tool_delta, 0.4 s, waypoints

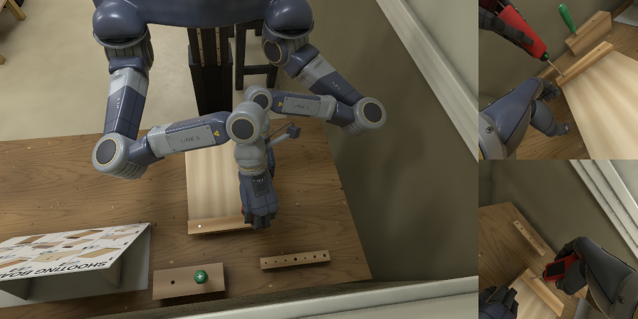R 63 588 175, -7 100 0, 37 2 -93, 33, tips -3 20 122, 19 66 124, 5 71 125, -13 76 122, -28 65 110. L 58 696 314, 0 100 0, -12 0 99, 64, tips 15 -7 124, 21 -86 125, 5 -86 125, -12 -86 122, -27 -88 109. Base. Camera 819, 2 89 46, 100 -2 0

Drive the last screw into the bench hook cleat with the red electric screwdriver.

R498501500500500500485t515546484i501477491m500485495r500493499l500500500 L500500500500500500499t500500500m500500500r500500500
